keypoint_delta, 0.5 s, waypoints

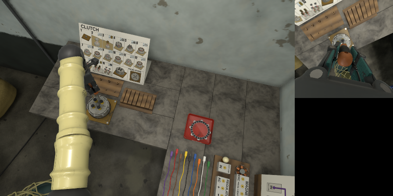R -263 791 409, 5 100 -1, 53 -3 -85, 31. Base. Camera 1071, 0 91 40, 100 0 0

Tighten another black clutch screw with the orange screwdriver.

R501501496507500469490502540 B500500500
